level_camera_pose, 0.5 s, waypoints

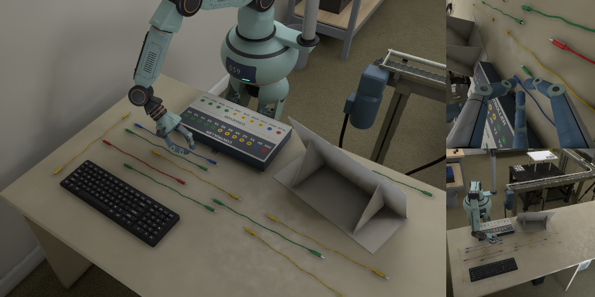R -124 1068 1051, 64 67 -37, -57 74 36, 16, tips 0 -16 147, 14 8 146, -14 8 146. Base. Camera 1147, 0 71 70, 100 0 0
R469767513564567463443574536016t500500500i500500500m500500500 B500500500

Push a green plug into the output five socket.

R469775512562567459445575537016m500501501
